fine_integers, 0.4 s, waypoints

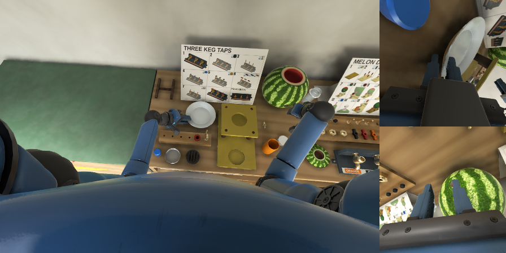R 516 -452 149, 45 -16 -88, 38 92 3, 36. L 498 59 28, 36 -65 -67, 33 -58 74, 18. Base. Camera 90 5 864, 40 4 -91, 9 -100 0
51635,-45172,14948,5290,25922,-907,3564,49826,5869,2752,22433,5909,2601,1825,0,0,0

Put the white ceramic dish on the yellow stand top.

51624,-45149,14909,5411,25928,-815,3564,49826,5869,2552,22436,5919,2618,25,-4,7,-2
